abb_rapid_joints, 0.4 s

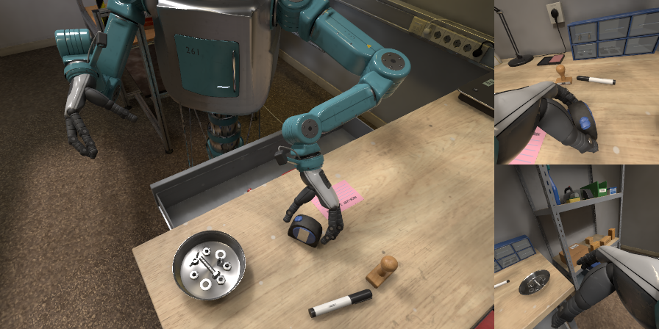R joints 43 15 -18 121 32 -86 71, 543 -75 359, 19 76 -62, 97 -25 -1, 96, tips 15 -12 123, 21 106 124, 4 106 125. L joints 69 61 -76 107 -149 79 -45, 568 366 193, 45 -22 -86, -31 -95 8, 80, tips 15 0 125, 21 -93 125, 4 -96 125. Torso joints 304. Camera 941 299 784, -66 -13 -74, -22 97 2
T_ROB_R: MoveAbsJ [42.8,15.0,-17.5,120.5,32.4,-85.6,70.9], vmax, fine, tool0;
T_ROB_R: g_MoveTo 96.0;
T_ROB_R: Set_thumb [15.0,-11.9,123.1];
T_ROB_R: Set_index [21.2,105.6,124.3];
T_ROB_R: Set_middle [4.0,106.1,125.3];
T_ROB_L: MoveAbsJ [69.1,60.7,-75.8,106.6,-148.8,79.1,-45.0], vmax, fine, tool0;
T_ROB_L: g_MoveTo 79.5;
T_ROB_L: Set_thumb [15.4,0.1,125.4];
T_ROB_L: Set_index [21.1,-92.7,125.4];
T_ROB_L: Set_middle [4.2,-96.1,125.5];
Set_torso [304.1];

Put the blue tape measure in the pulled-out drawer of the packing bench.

T_ROB_L: MoveAbsJ [68.8,60.4,-76.0,106.4,-149.2,78.9,-44.7], vmax, fine, tool0;
T_ROB_L: g_MoveTo 53.2;
T_ROB_L: Set_thumb [15.3,-4.6,124.3];
T_ROB_L: Set_index [21.1,-90.5,125.3];
T_ROB_L: Set_middle [4.2,-83.5,125.5];
